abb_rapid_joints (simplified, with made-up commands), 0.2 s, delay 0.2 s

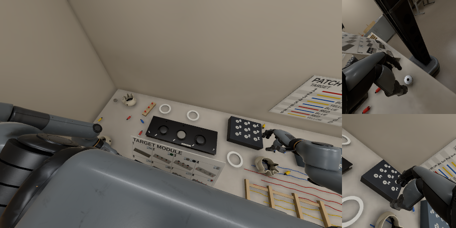R joints 37 104 -89 118 -2 -17 101, 451 -399 177, 0 1 -100, 100 2 0, 52, tips 17 12 124, 27 81 124, 6 81 125, -13 40 67. L joints 14 102 -81 121 133 -31 -128, 146 367 61, 0 0 -100, 24 97 0, 31, tips 17 -14 124, 26 -79 125, 6 -44 75, -13 -40 66. Torso joints 815. Base. Head 17 57. Camera 117 20 756, 52 16 -84, 29 -96 0
T_ROB_R: MoveAbsJ [36.6,103.8,-88.7,118.1,-1.8,-16.7,101.2], v10, fine, tool0;
T_ROB_R: g_MoveTo 52.0;
T_ROB_R: Set_thumb [17.1,12.5,123.7];
T_ROB_R: Set_index [26.7,80.9,124.4];
T_ROB_R: Set_middle [5.6,81.2,124.6];
T_ROB_R: Set_ring [-13.1,40.3,67.2];
T_ROB_L: MoveAbsJ [14.5,101.7,-80.6,121.1,132.7,-31.1,-128.1], v10, fine, tool0;
T_ROB_L: g_MoveTo 31.3;
T_ROB_L: Set_thumb [16.6,-13.6,123.6];
T_ROB_L: Set_index [26.5,-79.0,124.8];
T_ROB_L: Set_middle [5.6,-43.8,74.7];
T_ROB_L: Set_ring [-13.1,-40.4,66.4];
Set_torso [814.7];
Set_base [0.0,0.0,0.0];
Set_head [17.2,57.3];

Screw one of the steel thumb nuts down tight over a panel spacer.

T_ROB_R: MoveAbsJ [36.6,103.8,-88.7,118.0,-1.9,-16.7,101.3], v10, fine, tool0;
T_ROB_R: g_MoveTo 51.5;
T_ROB_R: Set_thumb [17.2,12.6,123.7];
T_ROB_R: Set_index [26.6,80.6,124.1];
T_ROB_R: Set_middle [5.6,81.3,124.6];
T_ROB_R: Set_ring [-13.1,40.3,67.5];
T_ROB_L: MoveAbsJ [13.4,97.0,-81.0,117.4,131.0,-29.9,-127.9], v100, fine, tool0;
T_ROB_L: g_MoveTo 31.7;
T_ROB_L: Set_thumb [16.8,-13.8,123.6];
T_ROB_L: Set_index [26.2,-78.7,124.8];
T_ROB_L: Set_middle [5.6,-43.8,74.5];
T_ROB_L: Set_ring [-13.1,-40.4,66.2];
